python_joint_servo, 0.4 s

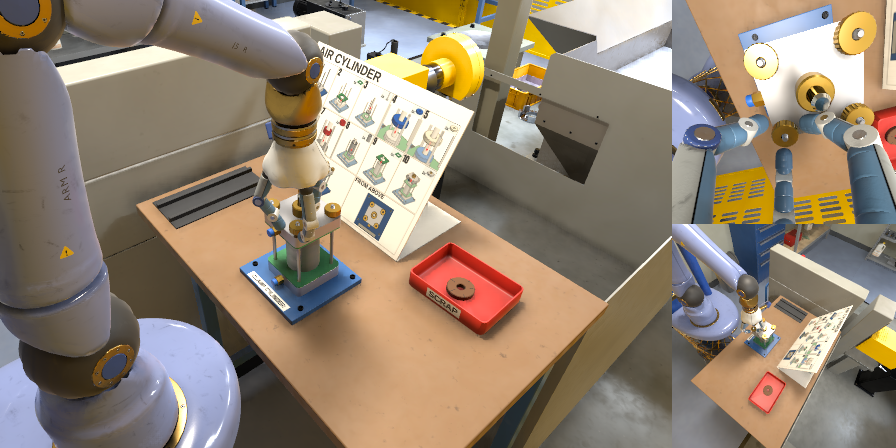R joints -9 0 -4 121 0 59 56, 393 30 163, 0 0 -100, 63 -78 0, 35, tips 0 -26 146, 22 12 146, -22 13 146. Torso joints 503. Base. Camera 1 -407 646, 57 52 -64, 69 -72 3
arm.servo_j([-0.158, 0.006, -0.070, 2.105, 0.003, 1.030, 0.982])
arm.gripper.move(0.035)
arm.move_thumb(0.000, -0.026, 0.146)
arm.move_index(0.022, 0.012, 0.146)
arm.move_middle(-0.022, 0.013, 0.146)
torso.move(0.503)
base.move(0.000, 0.000, 0.000)

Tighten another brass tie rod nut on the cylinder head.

arm.servo_j([-0.158, 0.008, -0.070, 2.107, 0.003, 1.027, 0.983])
arm.gripper.move(0.030)
arm.move_thumb(0.000, -0.022, 0.146)
arm.move_index(0.018, 0.010, 0.146)
arm.move_middle(-0.019, 0.011, 0.146)
